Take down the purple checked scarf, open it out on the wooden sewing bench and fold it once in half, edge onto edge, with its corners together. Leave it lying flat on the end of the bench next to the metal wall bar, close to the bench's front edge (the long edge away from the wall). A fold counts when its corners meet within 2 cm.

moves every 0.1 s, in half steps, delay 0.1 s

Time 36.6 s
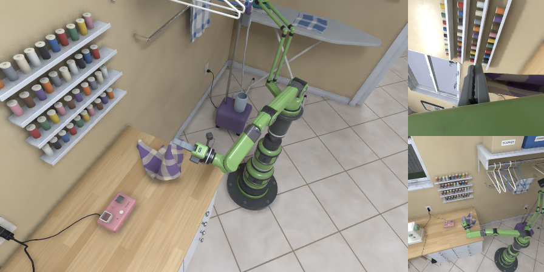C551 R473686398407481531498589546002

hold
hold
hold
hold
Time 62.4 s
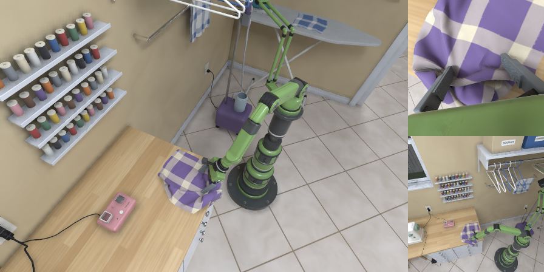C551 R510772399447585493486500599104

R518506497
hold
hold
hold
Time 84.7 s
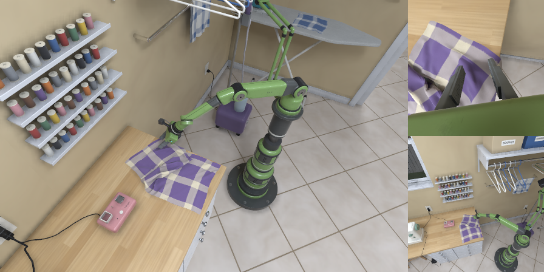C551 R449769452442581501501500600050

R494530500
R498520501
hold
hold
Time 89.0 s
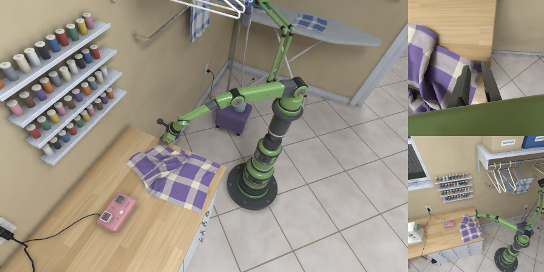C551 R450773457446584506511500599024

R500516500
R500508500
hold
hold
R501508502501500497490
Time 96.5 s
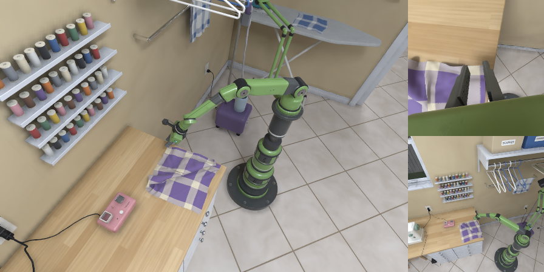C551 R460764449450587502505500600028

R497532508500504500500
R498540510500506500500
R499544507
R500538504
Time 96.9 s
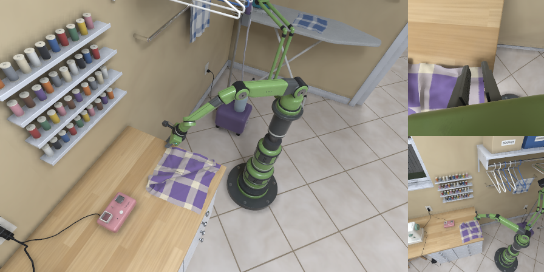C551 R460771450450587504508500600024

R501526502
R500518500
hold
hold
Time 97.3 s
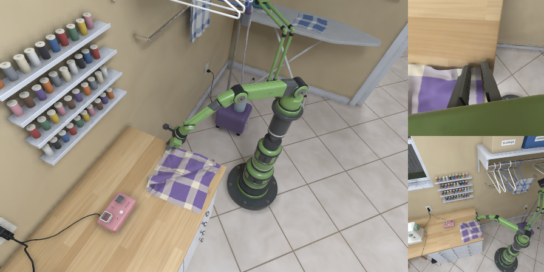C551 R459775451450586504508500600023

hold
R502508499499500498477
R500510500
hold
hold
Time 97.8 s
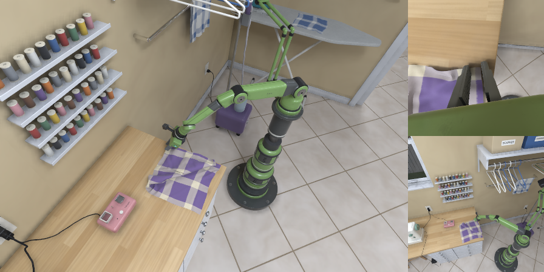C551 R459775450450586503508501600021

hold
R503504501502500499500
hold
hold
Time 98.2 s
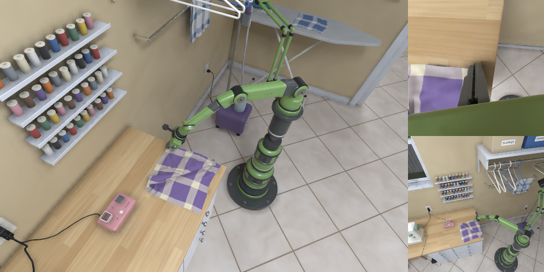C551 R459776451450587504508500600001

hold
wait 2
R503492497
R505476491
R507450480
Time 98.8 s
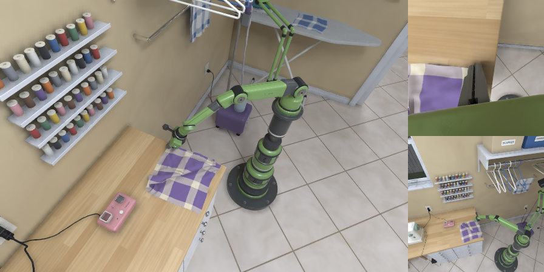C551 R460774450450587504508500600001

R511432469499498498500
R516416456500494496500
R523414447500492494500
R530418436500488494500
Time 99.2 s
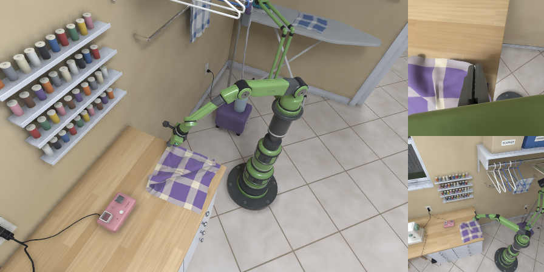C551 R463758442452588502505500600001

R533428428500484496500
R537440417500482496500
R541450407501482497500
R544460402499480498500
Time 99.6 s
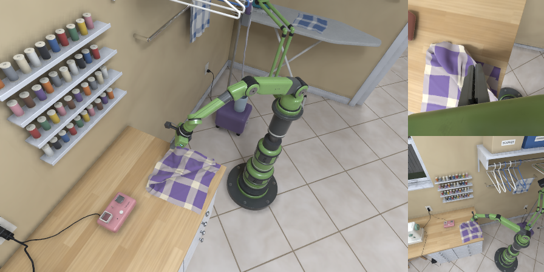C551 R470745426455589497493500600001

R545464401500478500500
R546474403498478501500
R547484400499478503500
R544504404499478503500
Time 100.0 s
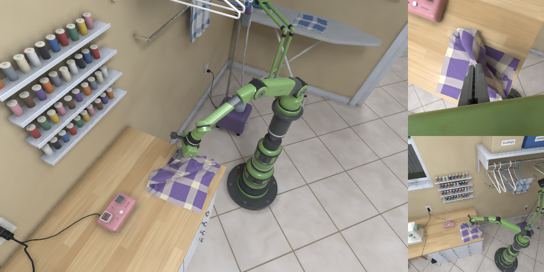C551 R480740406455589490478500598001

R543522404498478505500
R541534407496478506500
R540540410497478508500
R539542412497478508500
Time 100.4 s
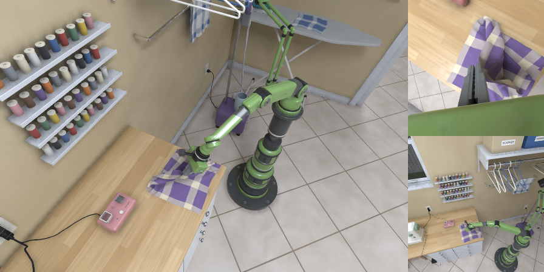C551 R488745387454587482463500593001

R537548417497480508500
R531550429494482507500
R527556441494486507500
R524558449494488507500
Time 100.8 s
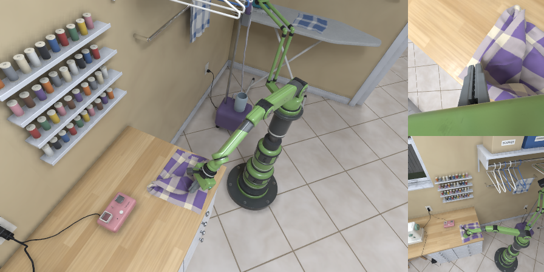C551 R495756372452584474452500588001

R520560455497490508500
R516556461496492506500
R513550469498494505500
R509536481
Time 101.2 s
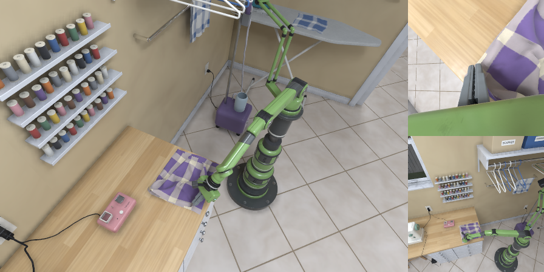C551 R499767363450581469447500585001

R505524491
R500510496498498501500
hold
hold
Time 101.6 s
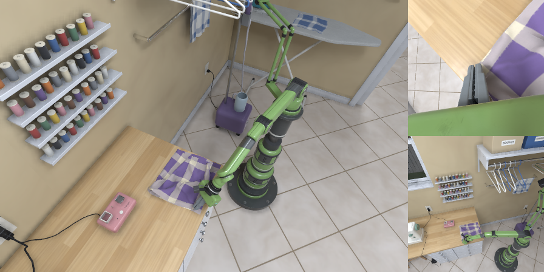C551 R499770362450580468446500584001

hold
R504506498
R507512495
R509518490
R509516490
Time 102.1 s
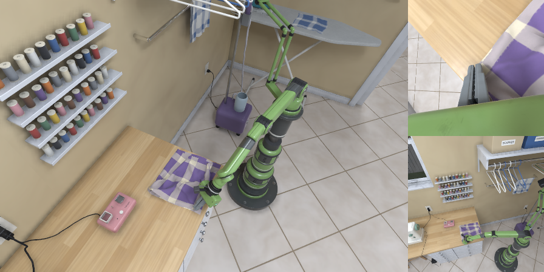C551 R500772362450580468446500584001

hold
R501502497500500500500
hold
hold
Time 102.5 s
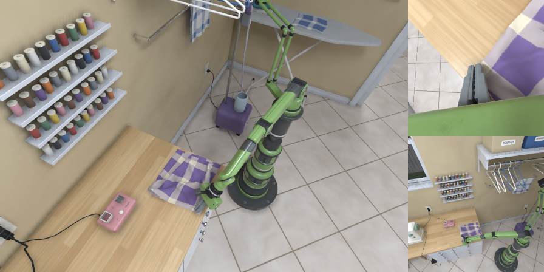C551 R501773360450580468446500584001

hold
R503498501500500500530
R503496503
R505492502
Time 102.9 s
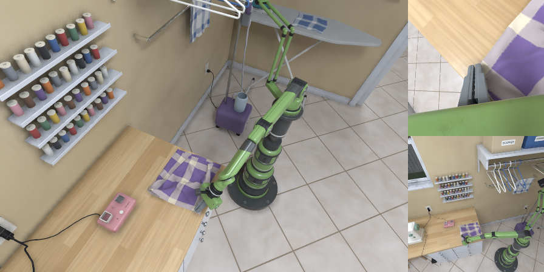C551 R501773361450580468446500584002

R503492501
R503494501
hold
hold
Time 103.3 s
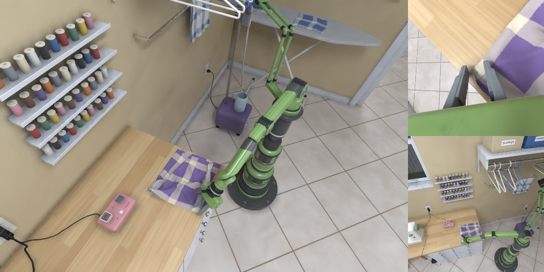C551 R502772361450580468446500584031

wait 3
R500490500500500500540
R503474501500500500540
R503454507501504497540
R501444519503508497540
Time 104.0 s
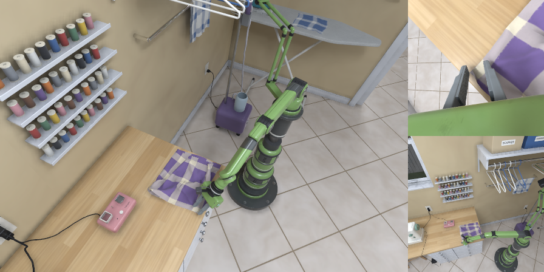C551 R502769361450580468447500585036

R495448541503516492540
R490460560502526490540
R484470576504532488534
R483478583505536485500
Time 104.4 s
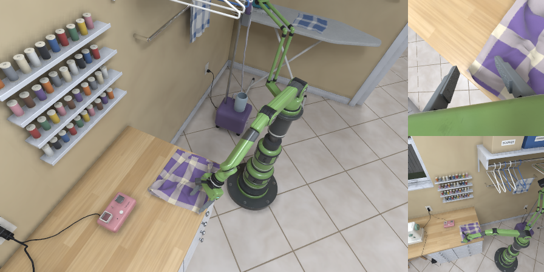C551 R501759370450584476459501591091

R482480588506538482500
R484482587506538482500
R485484584505536485500
R488488581505536485500
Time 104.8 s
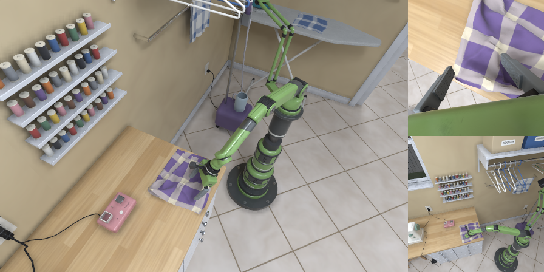C551 R497755388456590491484502599104

R493494577502538484500
R497500575500538485500
R500504572498538486500
R501504569498536486500
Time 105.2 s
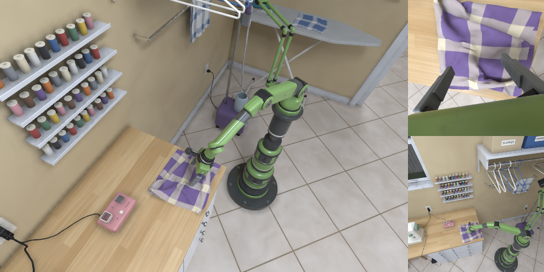C551 R496754403465594502510501600104

R502504566498536486500
R503504559499532487500
R501504545499524492500
R500502530500516494500
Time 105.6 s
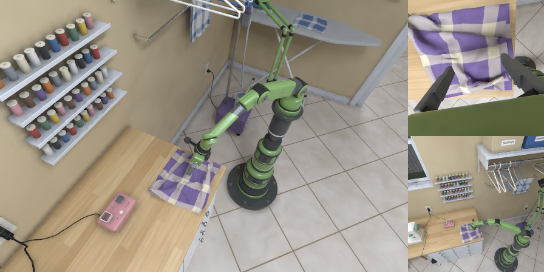C551 R496755416475597508533501594104

R502500514
hold
hold
hold
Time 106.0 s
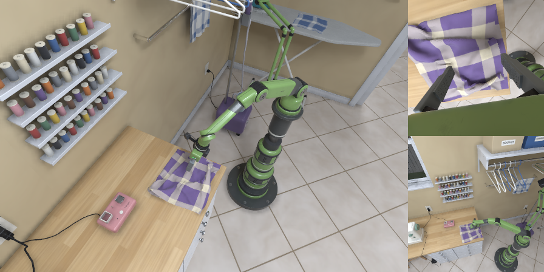C551 R497755419478597509538500592104

R484504502502502504500
R466508508504504509500
R440516516510506518500
R420522520512506523500
R413530521511506526500
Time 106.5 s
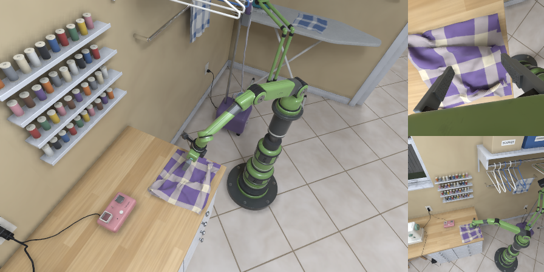C551 R488757421470594514541499591104

R419534519510506524500
R444542512508506518500
R470548506505504511500
R491544499
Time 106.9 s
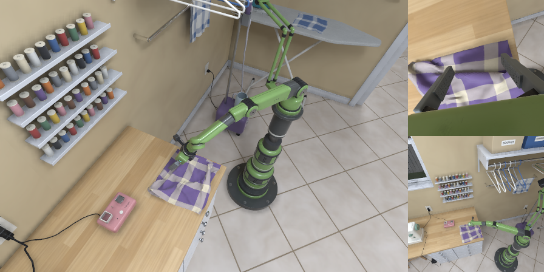C551 R474764424458588521545500589104

R499536498
R503524497
R501516497
R501508497
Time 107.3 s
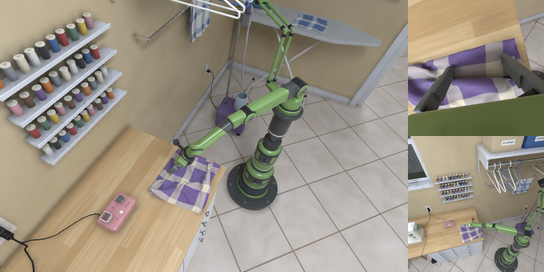C551 R474771424457588522545500589104

hold
hold
hold
R496500502501500502500
R491502504502498504500
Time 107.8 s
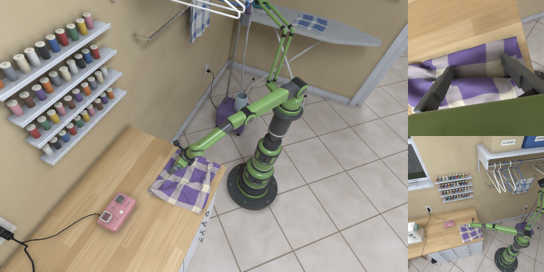C551 R474772424457587522545500589104

R483500507503498507500
R479500511504496509500
R475500513505496511500
R474500511505496511500
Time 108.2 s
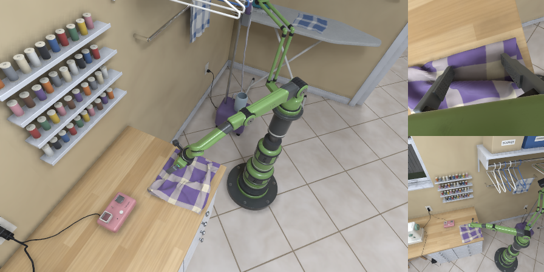C551 R471771425452585523543500590104

R480500508504498509500
R487502505503498507500
R493502503
hold
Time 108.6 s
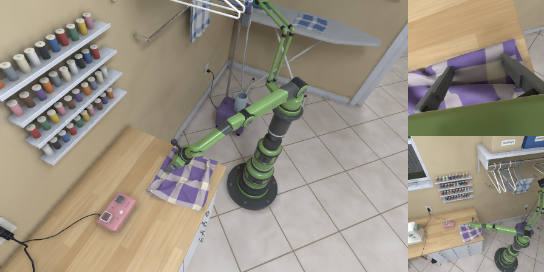C551 R467771427446581524542500591104

hold
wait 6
R499494498
R499486498
R497478497500500500500
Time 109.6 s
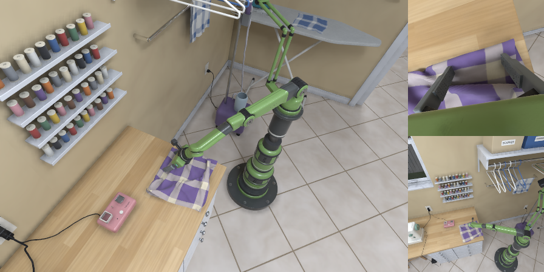C551 R467770427447581524542500591104

R497478497
R499486498
hold
hold
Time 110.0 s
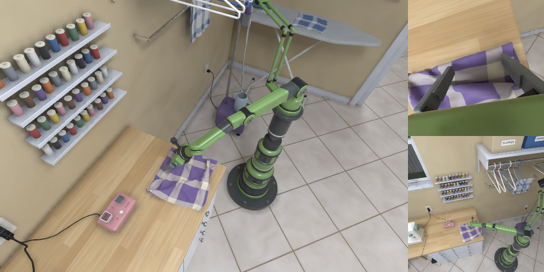C551 R467767427447581525542500591104

hold
R498502494499492498460
R495504487499482498460
R493504483498472496460
R493504479498466496460
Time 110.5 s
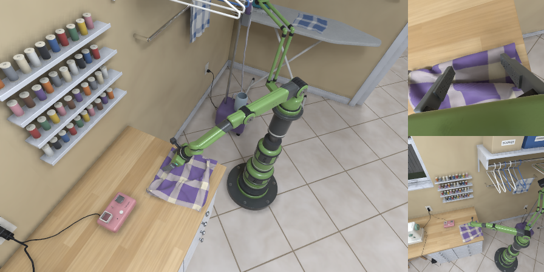C551 R466768425445581520534500594092

R493504477498464496460
R494508476498468496460
R495514483498478496462
R500520489499488498500
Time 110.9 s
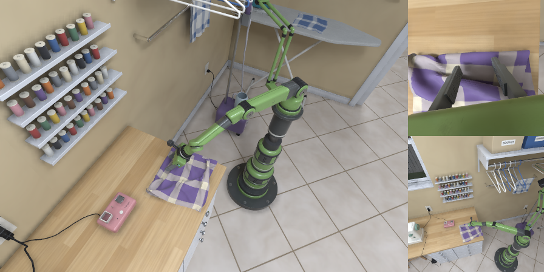C551 R465769421445583506511500599064

R502522495
R503520497
R503518497
R503514497
